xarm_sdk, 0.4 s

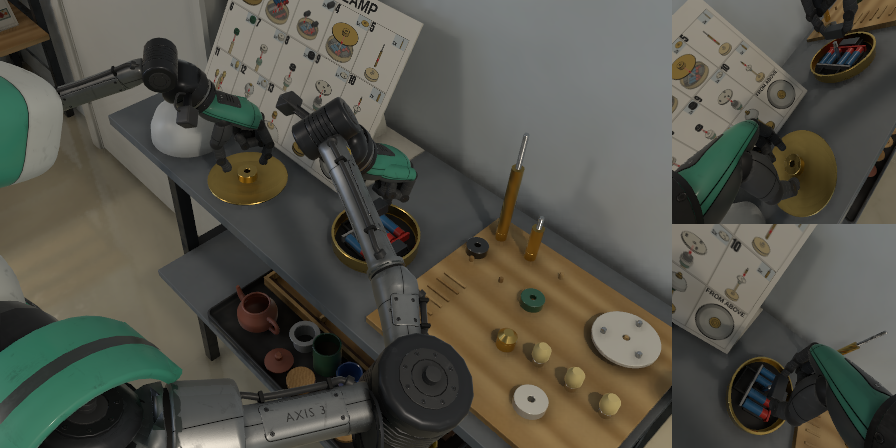R 594 -114 72, -1 0 -100, 98 -18 0, 22, tips 15 21 124, 15 71 125, 7 45 62, -10 42 56, -22 42 51. L 577 144 25, 0 0 -100, -85 53 0, 29, tips 15 -17 124, 15 -77 125, 6 -44 75, -10 -40 66, -21 -39 59. Base. Camera -13 -540 770, 55 45 -71, 64 -77 1
right.set_servo_cartesian([593.8, -113.8, 72.3, -179.7, 0.2, 79.4])
right.set_gripper_position(195)
right.move_thumb(15.3, 20.9, 124.4)
right.move_index(15.0, 70.7, 125.3)
right.move_middle(6.5, 45.3, 62.4)
right.move_ring(-10.3, 42.0, 55.9)
right.move_little(-21.9, 41.7, 50.7)
left.set_servo_cartesian([577.1, 143.6, 25.3, -179.9, -0.1, -122.0])
left.set_gripper_position(254)
left.move_thumb(14.9, -16.8, 123.9)
left.move_index(15.0, -77.4, 125.0)
left.move_middle(6.3, -43.5, 74.6)
left.move_ring(-9.9, -39.9, 66.0)
left.move_little(-21.4, -39.5, 59.4)
base.move(0.0, 0.0, 0.0)

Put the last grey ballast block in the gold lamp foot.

right.set_servo_cartesian([608.8, -75.3, 39.0, -180.1, 0.0, 79.4])
right.set_gripper_position(62)
right.move_thumb(16.2, 34.7, 122.2)
right.move_index(17.0, 57.0, 122.4)
right.move_middle(6.5, 44.5, 62.9)
right.move_ring(-10.5, 42.2, 55.8)
right.move_little(-21.2, 40.9, 51.3)
left.set_servo_cartesian([576.9, 143.3, 25.3, -179.9, -0.1, -122.1])
left.move_thumb(14.7, -16.6, 123.9)
left.move_index(15.0, -77.5, 124.9)
left.move_middle(6.2, -43.5, 74.7)
left.move_ring(-9.9, -40.0, 65.4)
left.move_little(-21.0, -39.7, 59.7)
base.move(0.1, 0.0, 0.0)
